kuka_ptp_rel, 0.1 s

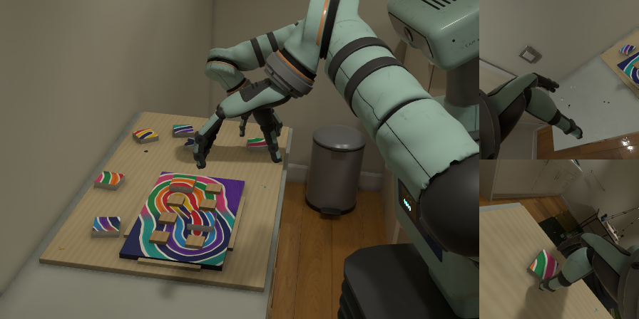R joints 71 111 -81 97 -116 132 -42, 289 -556 912, 0 1 -100, -99 14 0, 67, tips 13 -1 105, 18 79 105, 3 79 105. L joints 131 69 -69 113 134 -116 113, 449 119 1196, 0 0 -100, -100 0 0, 81, tips 13 10 103, 18 -89 104, 3 -90 105. Torso joints 184. Base. Camera 571 834 1565, -15 -88 -46, -99 14 6

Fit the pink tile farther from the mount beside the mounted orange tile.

R: PTP_REL {A1 -0.61, A2 -0.58, A3 -0.47, A4 -0.51, A5 0.89, A6 -1.72, A7 0.78}
L: PTP_REL {A1 -0.02, A2 -0.05, A3 -0.01, A4 -0.06, A5 -0.03, A6 0.00, A7 -0.02}
